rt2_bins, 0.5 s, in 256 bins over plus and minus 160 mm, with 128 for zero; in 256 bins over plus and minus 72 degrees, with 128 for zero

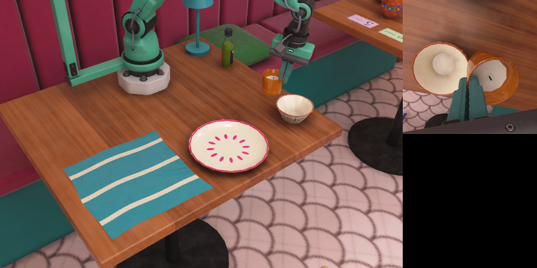R 400 239 879, -10 -6 -99, -87 -49 11, 2. Camera 1139 -616 1578, -62 46 -64, 60 80 1

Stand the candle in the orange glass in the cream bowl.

0 169 149 104 128 128 128 254
